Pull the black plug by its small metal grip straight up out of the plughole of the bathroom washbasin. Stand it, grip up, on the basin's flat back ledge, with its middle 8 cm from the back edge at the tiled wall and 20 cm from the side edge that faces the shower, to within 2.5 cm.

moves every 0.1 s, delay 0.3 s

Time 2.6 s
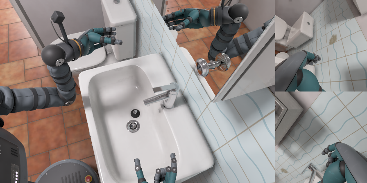C560 R512648285489510599598483513055t515499624i516594625m506543574r490540566l479539560e442690221 L480623380597515521526460412096t515512623i521394624m504394625r487393622l472396602e428672348

R495534536487496499500t500512500i500488500e507499512
R495534536487495499500t500510500i500495500e511496506
R496534535487495499500t500502500i500496500e513494507
R496534534488496499500t500502500i499498500e514493510
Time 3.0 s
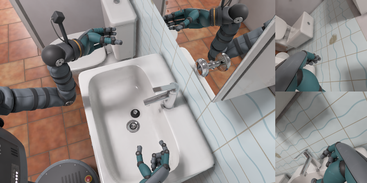C560 R510664299483529594596485522030t515515624i516578625m506543574r490540566l479539560e444689223 L480623380597515521526460412096t515512623i521394624m504394625r487393622l472396602e428672348

R496534535488496499500i500497500e516492511
R496534535487496499500t501513497i501487497m500500498r500500498l500500498e521489511
R495534535487496499500t500502500i500498500m500501500r500501500l500499500e524485512
R495534534488496499500t501511498i501490498m500500499r500500498l500500499e525483515
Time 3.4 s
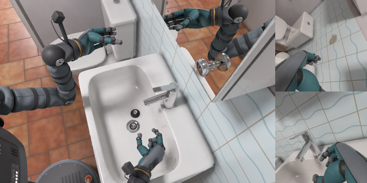C560 R509678313477544587594488531022t515520624i516573625m506543574r490540566l479539560e448687225 L480623380597515521526460412096t515512623i521394624m504394625r487393622l472396602e428672348

R496534534488496499500t499495501i499506501m500500502r500500501l500500501e524481520
R496532531488496500500i499505501m500500501e522480524
R496529526490497500500t499493501e514484527
R495524521493498499500
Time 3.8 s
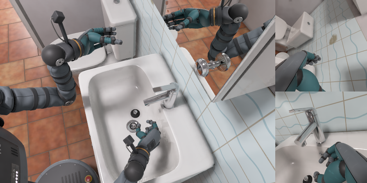C560 R506695329472561574592494540013t516527624i516567624m506543573r490540565l479539559e457681231 L480623380596515521526460412096t515512623i521394624m504394625r487393622l472396602e428672348

R495519515
R496513509
R497505503500501500500
hold
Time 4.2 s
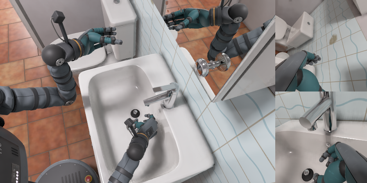C560 R505709341468571563589500545019t515523624i515571625m506543574r490540566l478539559e463675241 L480624380596515521526460412096t515512623i521394624m504394625r487393622l472396602e428672348

R499499499
hold
hold
hold
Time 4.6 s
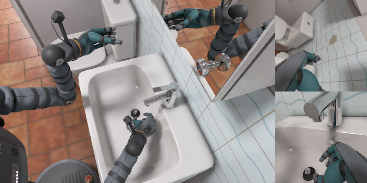C560 R504713344469572562589500545020t515523624i515571625m506543574r490540566l478539559e462675244 L480623380597515521526460412096t515512623i521394624m504394625r487393622l472396602e428672348

hold
R498497498
hold
hold
hold
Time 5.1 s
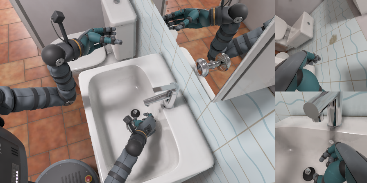C560 R504712344469572562589500545020t515523624i515571625m506543574r490540566l478539559e462675244 L480624380597515521526460412096t515512623i521394624m504394625r487393622l472396602e428672348

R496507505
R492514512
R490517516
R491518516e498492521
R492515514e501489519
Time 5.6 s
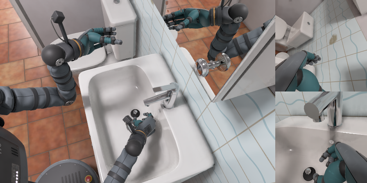C560 R503714345469572562590500545020t515523624i515571625m506543574r490540566l478539559e462675245 L480623380597515521526460412096t515512623i521394624m504394625r487393622l472396602e428672348

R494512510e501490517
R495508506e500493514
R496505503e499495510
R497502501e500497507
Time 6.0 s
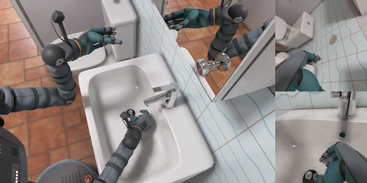C560 R499721352469572562589500545020t515523624i515571625m506543574r490540566l478539560e460673253 L480624381596515521526460412096t515512623i521394624m504394625r487393622l472396602e428672348

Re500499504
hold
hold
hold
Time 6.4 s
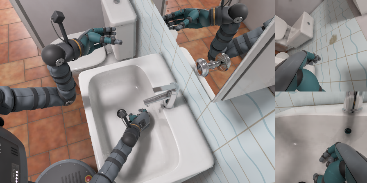C560 R498725355469572562589500545020t515523624i515571625m506543574r490540566l478539560e460671257 L480624380597515521526460412096t515512623i521394624m504394625r487393622l472396602e428672347

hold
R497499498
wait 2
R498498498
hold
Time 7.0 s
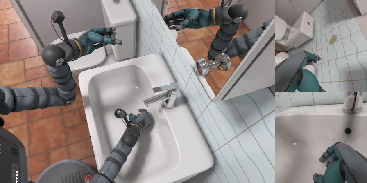C560 R498725355469572562589500545020t515523624i515571625m506543574r490540566l478539560e460671257 L480624380597515521526460412096t515512623i521394624m504394625r487393622l472396602e428672348

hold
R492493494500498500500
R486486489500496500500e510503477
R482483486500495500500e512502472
